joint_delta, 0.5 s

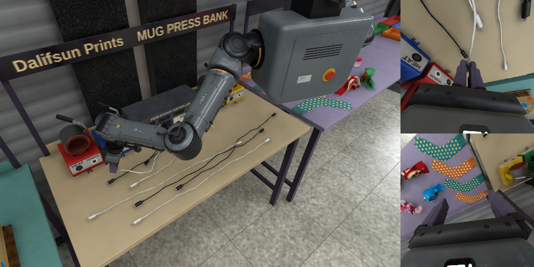R joints 134 -11 122 75 84 47 -144, 541 -374 1342, 0 0 -100, 0 100 0, 94. L joints -53 37 60 91 -69 -34 108, 87 727 909, 8 25 -97, -95 30 0, 11. Torso joints 536. Base. Camera -694 587 1730, 71 -22 -66, -30 -95 0

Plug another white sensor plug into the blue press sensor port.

R500501500499500501501500 L490428500597502513323489 B500500500
